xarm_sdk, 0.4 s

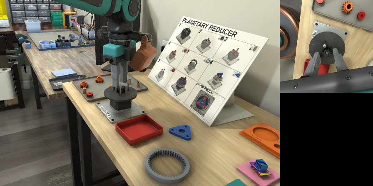R 488 262 105, 0 0 -100, 80 60 0, 34. Camera 255 -378 394, 39 81 -43, 91 -41 5
arm.set_servo_cartesian([487.5, 262.5, 104.8, -179.9, 0.1, 126.7])
arm.set_gripper_position(264)

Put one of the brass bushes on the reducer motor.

arm.set_servo_cartesian([457.0, 317.6, 150.1, -179.9, 0.1, 127.0])
